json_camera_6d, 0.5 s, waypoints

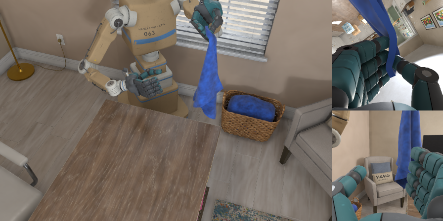R -51 -174 1741, 95 -17 -27, -6 72 -69, 87, tips 0 -58 180, 43 54 183, 14 54 183, -14 54 183, -43 54 183. L 183 -353 1414, -14 85 -50, 80 -21 -57, 0, tips 0 17 181, 43 -6 184, 14 -6 184, -14 -6 184, -43 -6 184. Camera 2145, 0 -68 -73
{"right": {"position": [-0.051, -0.174, 1.741], "rotation": [-0.313, -0.670, -0.673, -0.063, 0.722, -0.689], "gripper": 0.087, "thumb": [0.000, -0.058, 0.180], "index": [0.043, 0.054, 0.183], "middle": [0.014, 0.054, 0.183], "ring": [-0.014, 0.054, 0.183], "little": [-0.043, 0.054, 0.183]}, "left": {"position": [0.183, -0.353, 1.414], "rotation": [0.590, 0.479, 0.650, 0.795, -0.205, -0.571], "gripper": 0.000, "thumb": [0.000, 0.017, 0.181], "index": [0.043, -0.006, 0.184], "middle": [0.014, -0.006, 0.184], "ring": [-0.014, -0.006, 0.184], "little": [-0.043, -0.006, 0.184]}}

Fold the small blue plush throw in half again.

{"right": {"position": [-0.051, -0.174, 1.741], "rotation": [-0.313, -0.670, -0.673, -0.064, 0.722, -0.689], "gripper": 0.087, "thumb": [0.000, -0.058, 0.180], "index": [0.043, 0.054, 0.184], "middle": [0.014, 0.055, 0.183], "ring": [-0.014, 0.054, 0.183], "little": [-0.043, 0.054, 0.184]}, "left": {"position": [0.181, -0.353, 1.415], "rotation": [0.875, 0.220, 0.431, 0.483, -0.459, -0.746], "gripper": 0.001, "thumb": [0.000, -0.010, 0.167], "index": [0.043, 0.005, 0.179], "middle": [0.014, 0.005, 0.179], "ring": [-0.014, 0.005, 0.179], "little": [-0.043, 0.005, 0.179]}}
